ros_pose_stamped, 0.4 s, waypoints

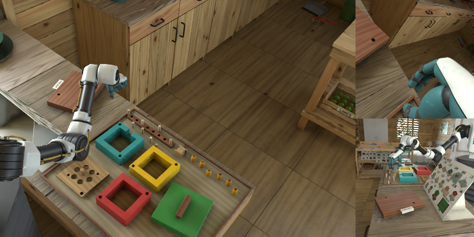R 616 -393 166, 0 0 -100, 99 -14 0, 28, tips 15 25 124, 24 68 125, 6 69 125, -10 40 66, -21 39 60. Base. Camera -584 -582 1288, 69 -6 -72, 1 -100 10
pose: {position: {x: 0.6161, y: -0.3935, z: 0.1663}, orientation: {x: 0.756, y: 0.654, z: 0.001, w: 0.000}}
gripper: {position: 0.0282}
thumb: {thumb_x: 0.0152, thumb_y: 0.0251, thumb_z: 0.1240}
index: {index_x: 0.0236, index_y: 0.0681, index_z: 0.1252}
middle: {middle_x: 0.0062, middle_y: 0.0686, middle_z: 0.1250}
ring: {ring_x: -0.0100, ring_y: 0.0401, ring_z: 0.0662}
little: {little_x: -0.0209, little_y: 0.0392, little_z: 0.0596}
base: {forward: 0.0000, left: 0.0000, turn_left: 0.000}

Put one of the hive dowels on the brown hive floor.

pose: {position: {x: 0.5923, y: -0.4803, z: 0.1532}, orientation: {x: 0.806, y: 0.591, z: 0.000, w: -0.001}}
gripper: {position: 0.0284}
thumb: {thumb_x: 0.0152, thumb_y: 0.0259, thumb_z: 0.1239}
index: {index_x: 0.0237, index_y: 0.0675, index_z: 0.1248}
middle: {middle_x: 0.0062, middle_y: 0.0687, middle_z: 0.1250}
ring: {ring_x: -0.0101, ring_y: 0.0403, ring_z: 0.0653}
little: {little_x: -0.0213, little_y: 0.0391, little_z: 0.0590}
base: {forward: 0.0000, left: 0.0002, turn_left: 0.000}
